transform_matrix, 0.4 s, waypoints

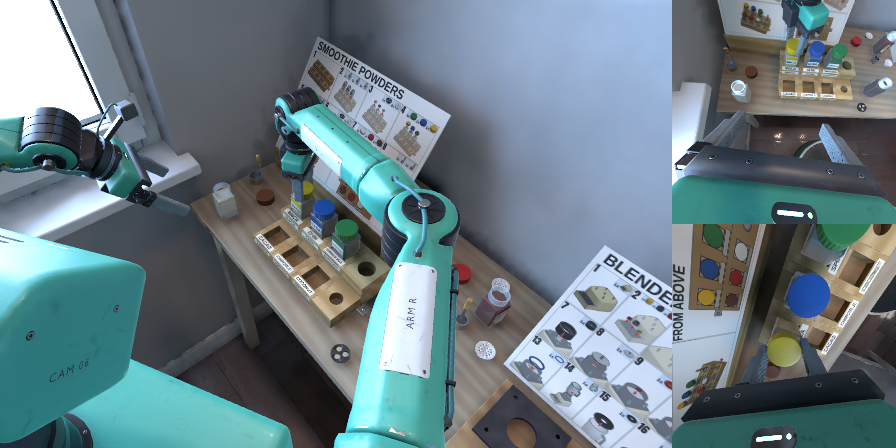R 702 93 942, 0 0 -100, -100 -5 0, 47. L 490 261 1067, 50 -37 -79, -60 -80 0, 110. Base. Camera 65 -219 1624, 62 22 -75, 36 -93 2
right matrix: 0.049 -0.999 -0.001 0.702 -0.999 -0.049 -0.005 0.093 0.005 0.002 -1.000 0.942; gripper: 0.047
left matrix: 0.631 -0.596 0.496 0.490 -0.467 -0.803 -0.370 0.261 0.619 0.002 -0.785 1.067; gripper: 0.110
base: 0.000 0.000 0.000

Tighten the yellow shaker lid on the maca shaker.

right matrix: -0.642 -0.767 -0.003 0.703 -0.767 0.642 0.002 0.093 0.001 0.003 -1.000 0.941; gripper: 0.042
left matrix: 0.631 -0.596 0.496 0.490 -0.468 -0.803 -0.370 0.262 0.619 0.001 -0.786 1.066
